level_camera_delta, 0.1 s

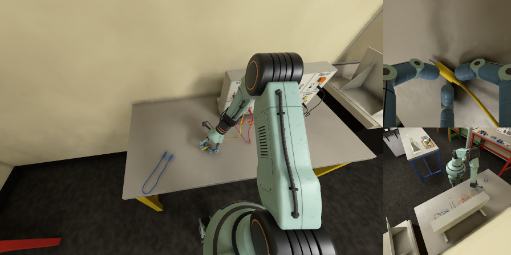R 78 752 395, -48 85 -22, 81 52 28, 23, tips 0 -19 133, 17 10 132, -17 10 132. Base. Head -9 54. Camera 762, 0 81 58, 100 0 0

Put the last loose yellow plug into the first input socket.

R497505499500500500499t500500499i499499499m500499500 B500500500 E501500
